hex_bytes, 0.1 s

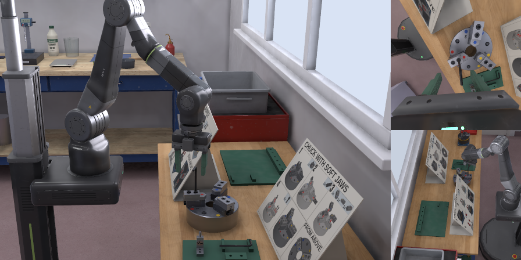R -6 620 1377, 0 100 -2, 96 0 -27, 70. Base. Camera 805, 0 33 94, 100 -1 0

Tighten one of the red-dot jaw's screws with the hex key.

7DF7827FF80180B7C85DC800800800
